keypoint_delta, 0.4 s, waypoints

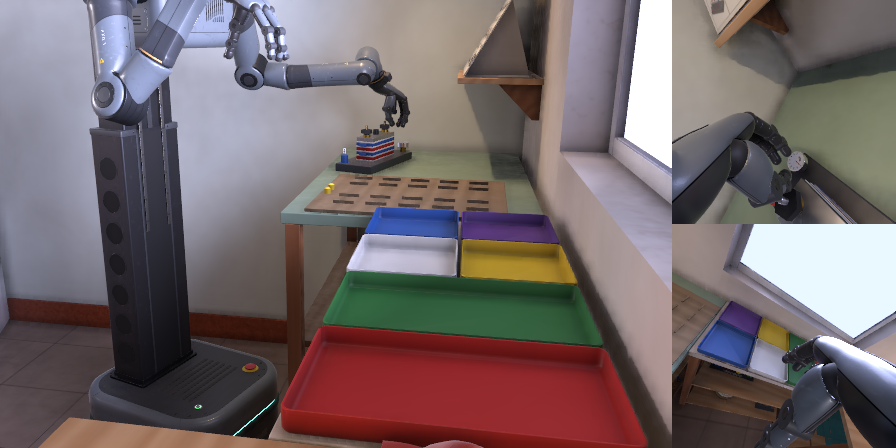R -153 36 1279, 0 100 0, 88 0 -47, 96, tips 17 -13 122, 29 106 123, 6 107 125, -18 107 121. L 187 274 2098, 1 100 0, -78 1 -63, 17, tips 14 -39 119, 26 -73 125, 6 -73 125, -13 -40 66. Base. Camera 1198, 0 28 96, 100 0 0

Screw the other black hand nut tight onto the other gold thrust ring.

R500501497501499501501499501 L466504495480500482518500515t507526506i500500500m500500500r500499499 B500500497
